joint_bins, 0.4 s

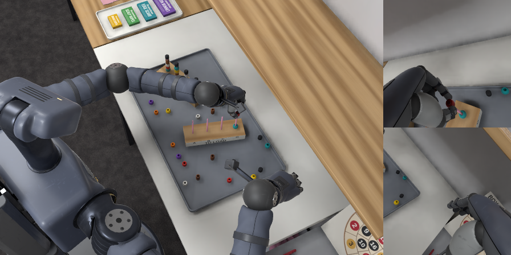R joints 71 92 -47 122 84 -78 31, 440 -401 253, 0 0 -100, 100 0 0, 96, tips 15 -12 123, 21 106 124, 4 106 125, -13 107 122, -28 104 102. L joints 73 -1 -69 74 31 -87 80, 628 -109 132, 7 -19 -98, -98 -19 -3, 3, tips 15 -34 124, 16 -60 126, 7 -44 66, -10 -41 59, -22 -40 53. Torso joints 630. Camera -8 -575 1301, 35 38 -85, 73 -68 -1

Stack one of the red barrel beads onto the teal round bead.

128 128 128 128 128 128 128 255 128 128 128 128 128 128 128 128 128 128 128 128 128 128 128 117 129 123 125 120 138 131 0 128 128 128 128 128 128 128 128 128 128 128 128 128 128 128 128
